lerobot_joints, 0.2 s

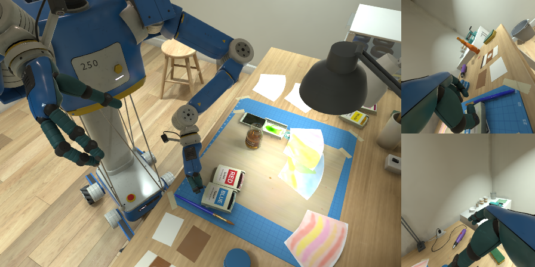R joints 75 76 -32 131 -118 91 -54, 540 -157 493, 53 54 -65, 73 -68 3, 96, tips 15 -12 123, 21 106 124, 4 106 125. L joints 45 51 -74 122 0 -58 61, 517 52 61, 39 2 -92, -75 58 -31, 10, tips 18 -29 106, 18 -66 107, 6 -43 74. Torso joints 580. Camera 861 -236 795, -51 44 -73, 66 76 0
{"right_j1.pos": 74.5, "right_j2.pos": 75.7, "right_j3.pos": -32.2, "right_j4.pos": 130.8, "right_j5.pos": -117.6, "right_j6.pos": 90.7, "right_j7.pos": -53.5, "right_grip.pos": 100, "right_thumb_x.pos": 15.0, "right_thumb_y.pos": -11.9, "right_thumb_z.pos": 123.1, "right_index_x.pos": 21.2, "right_index_y.pos": 105.6, "right_index_z.pos": 124.3, "right_middle_x.pos": 4.0, "right_middle_y.pos": 106.1, "right_middle_z.pos": 125.3, "left_j1.pos": 44.9, "left_j2.pos": 50.9, "left_j3.pos": -74.1, "left_j4.pos": 122.3, "left_j5.pos": 0.1, "left_j6.pos": -58.0, "left_j7.pos": 60.5, "left_grip.pos": 11, "left_thumb_x.pos": 17.6, "left_thumb_y.pos": -29.1, "left_thumb_z.pos": 105.9, "left_index_x.pos": 17.8, "left_index_y.pos": -65.8, "left_index_z.pos": 107.5, "left_middle_x.pos": 5.8, "left_middle_y.pos": -43.1, "left_middle_z.pos": 74.1, "t1.pos": 580.1}

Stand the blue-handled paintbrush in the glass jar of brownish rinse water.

{"right_j1.pos": 74.4, "right_j2.pos": 75.8, "right_j3.pos": -32.2, "right_j4.pos": 130.8, "right_j5.pos": -117.7, "right_j6.pos": 90.6, "right_j7.pos": -53.5, "right_grip.pos": 100, "right_thumb_x.pos": 15.0, "right_thumb_y.pos": -11.9, "right_thumb_z.pos": 123.1, "right_index_x.pos": 21.2, "right_index_y.pos": 105.6, "right_index_z.pos": 124.3, "right_middle_x.pos": 4.0, "right_middle_y.pos": 106.1, "right_middle_z.pos": 125.3, "left_j1.pos": 52.2, "left_j2.pos": 54.0, "left_j3.pos": -78.5, "left_j4.pos": 120.4, "left_j5.pos": 11.8, "left_j6.pos": -48.4, "left_j7.pos": 53.4, "left_grip.pos": 11, "left_thumb_x.pos": 17.5, "left_thumb_y.pos": -28.9, "left_thumb_z.pos": 105.9, "left_index_x.pos": 18.1, "left_index_y.pos": -65.0, "left_index_z.pos": 107.0, "left_middle_x.pos": 5.7, "left_middle_y.pos": -43.1, "left_middle_z.pos": 74.2, "t1.pos": 581.0}
